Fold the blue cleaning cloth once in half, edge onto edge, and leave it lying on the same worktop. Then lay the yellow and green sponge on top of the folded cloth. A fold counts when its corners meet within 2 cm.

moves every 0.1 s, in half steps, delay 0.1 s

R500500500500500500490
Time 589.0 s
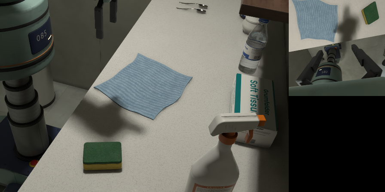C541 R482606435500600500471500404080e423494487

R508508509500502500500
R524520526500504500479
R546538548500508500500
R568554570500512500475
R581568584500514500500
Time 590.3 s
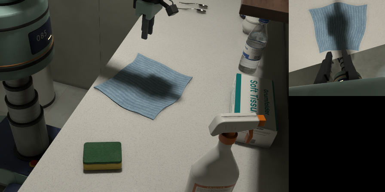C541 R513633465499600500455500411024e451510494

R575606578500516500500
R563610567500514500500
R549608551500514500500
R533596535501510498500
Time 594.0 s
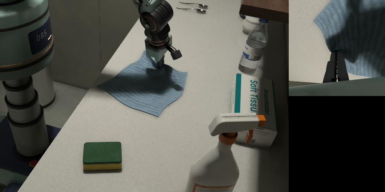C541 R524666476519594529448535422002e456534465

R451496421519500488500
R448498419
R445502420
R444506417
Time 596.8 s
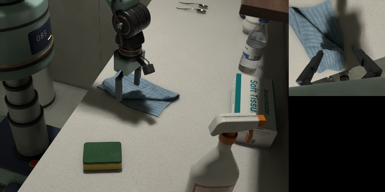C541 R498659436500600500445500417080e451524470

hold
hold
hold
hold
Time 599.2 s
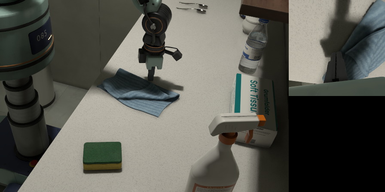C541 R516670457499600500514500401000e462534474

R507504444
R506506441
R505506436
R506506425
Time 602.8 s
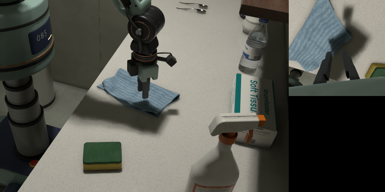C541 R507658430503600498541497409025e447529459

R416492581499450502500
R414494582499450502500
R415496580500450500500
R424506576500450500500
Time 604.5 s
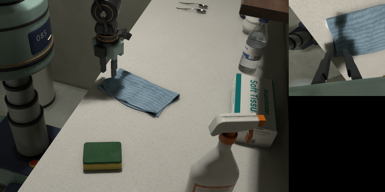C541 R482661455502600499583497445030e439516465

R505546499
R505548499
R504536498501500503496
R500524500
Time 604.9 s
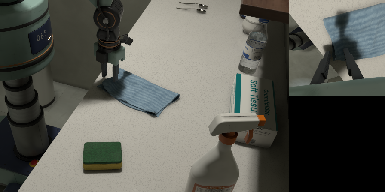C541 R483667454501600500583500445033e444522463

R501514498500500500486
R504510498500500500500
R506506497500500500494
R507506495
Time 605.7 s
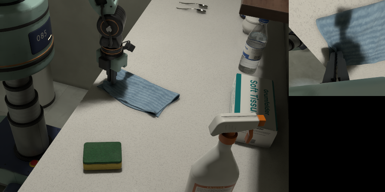C541 R484671453500600500583500445003e445524462

R507506495
hold
R504502498
R503500499
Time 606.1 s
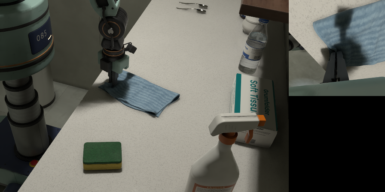C541 R485671453500600500583500445002e446526461

R503494499
R501486503
R502480504
R503478506
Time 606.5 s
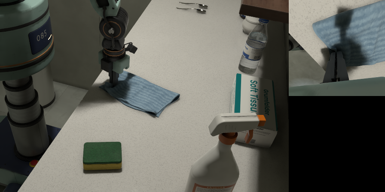C541 R486671452500600500583500445002e446525461

R503482506
hold
R501494503
hold
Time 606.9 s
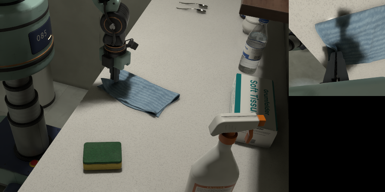C541 R486668453500600500583500445002e445523462

hold
R498498499
hold
R498500499
R498504499
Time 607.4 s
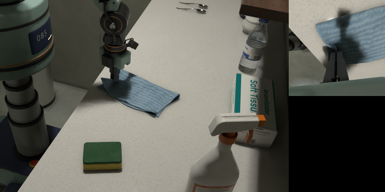C541 R486668453500600500583500445002e445523462

R495508497
R493510496
R492508498500500500519
R494504499
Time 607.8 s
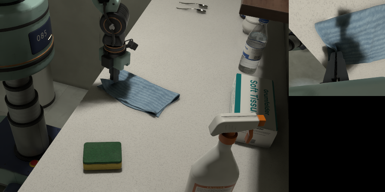C541 R486669453500600500583500445002e445524462

R495496501500500500531
R495488501
R492472502500500500536
R495452501
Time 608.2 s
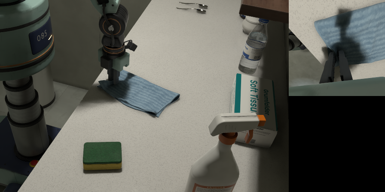C541 R485669453500600500583500445033e444523462

R499434497500500500508
R499418490
R498422487
R498444487
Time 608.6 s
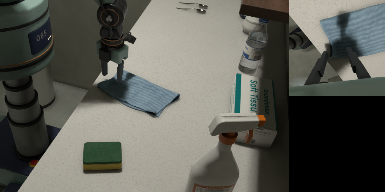C541 R484661453500600500583500445048e440518463

hold
R498488496
hold
hold
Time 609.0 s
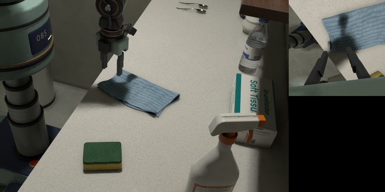C541 R484654451500600500583500445048e435514464

hold
R500500500
hold
R499502502
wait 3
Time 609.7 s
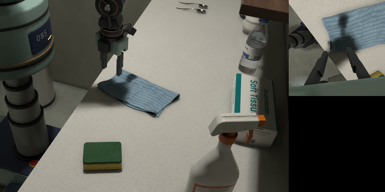C541 R484654451500600500583500444048e435514464

hold
R519504483500500500487
R541508466500500500474
R569514441
R589520422500500500461
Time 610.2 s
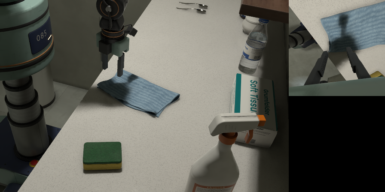C541 R487655449500600500583500444047e437517461

R600522410
R605524406500500500484
R609526403
R607526407
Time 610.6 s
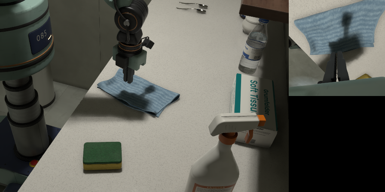C541 R499658438499600500583501445000e441526456

R593534415
R573540429
R546542448
R524538466
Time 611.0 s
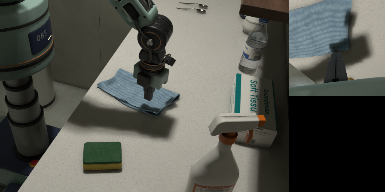C541 R515663423499600501583501445000e449544450

R508536479
R497536485
R494534487
R494528490
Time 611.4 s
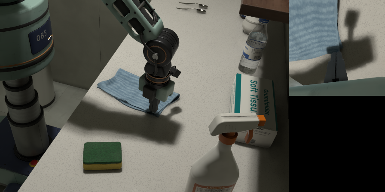C541 R517668420499600500583501445000e450549449

R496520495
R498512499
R502506501
R503500502
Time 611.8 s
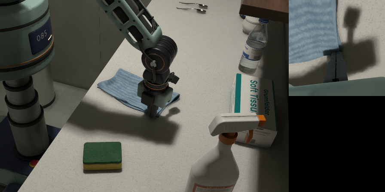C541 R516672419499600500583501445000e450551448

R504492500
R503478499
R499450497
R498430496
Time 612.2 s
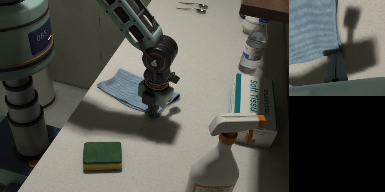C541 R517672419499600500583501445000e451551448

R498438496
R497458498
R499482502
hold
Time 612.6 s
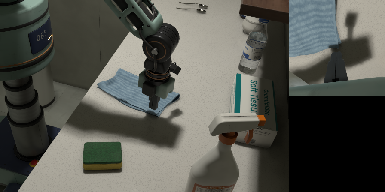C541 R517663418500600500583500444000e448545449

hold
hold
hold
hold
R508500518502500501529
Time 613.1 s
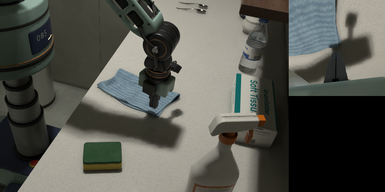C541 R517662418500600500583500444000e448545449

R518500536502500504500
R527500553
R530502556
R522520543
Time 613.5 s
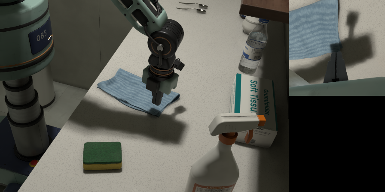C541 R519663423498600501583502445007e450545450

R513540526
R506548510
R502544504502500501494
R500530500
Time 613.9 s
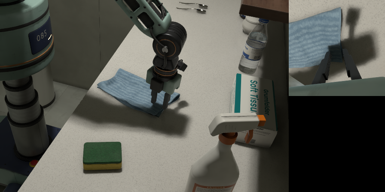C541 R522668427498600501583503444029e454548453

R500518500500500500488
R496510502
R495506504500500500487
R493504505500500500492
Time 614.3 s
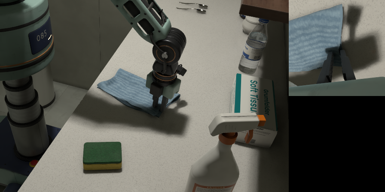C541 R522671427497600502583503444013e455551452

R493504505500500500496e494500494
R491506504
R492506507500500500495
R489506507
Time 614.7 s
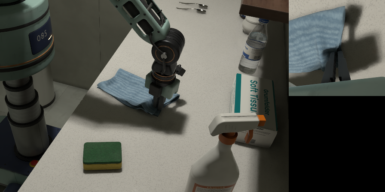C541 R521672428497600502583503444002e454551451

R488504505
R493508505
hold
R497506505
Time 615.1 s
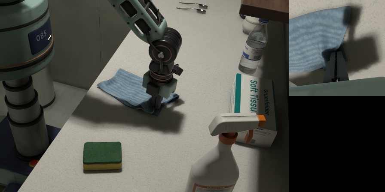C541 R519672429498600502583503444002e453550451

R498502503
R499494502
R497488501
R505484499
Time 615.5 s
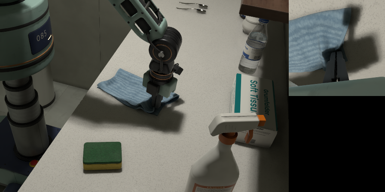C541 R519671429498600502583503445002e453549452

R514484496
R515488497
hold
hold
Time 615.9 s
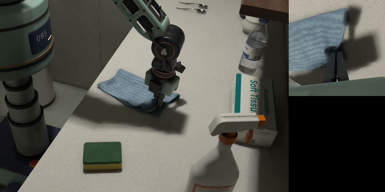C541 R521669429497600502583503444002e454549452

hold
hold
R508500498
R515500495
R517502494
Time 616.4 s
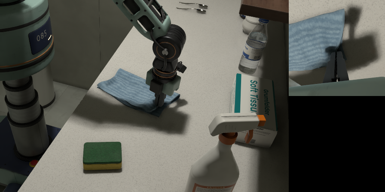C541 R522669428497600502583503444002e454550452

R516504493500500500519
R510504494
R507500495500500500532
R506492497
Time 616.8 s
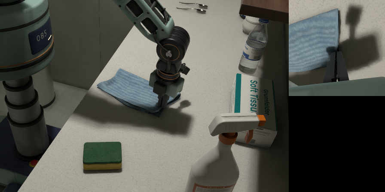C541 R524670427497600502583503444004e455552452

R504480498500500500536
R500462496
R492444493498500499508
R473428494
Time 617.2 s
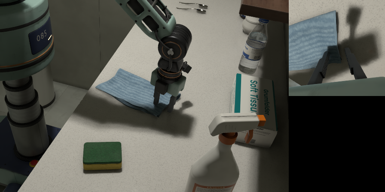C541 R525667427497600502583503444044e455551452

R459422495
R461438496
hold
R487484499502500501500
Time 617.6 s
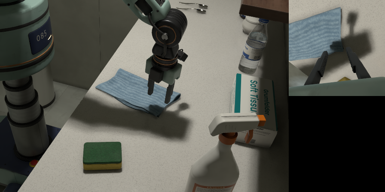C541 R519656426498600501583502444048e449540453

hold
hold
hold
hold
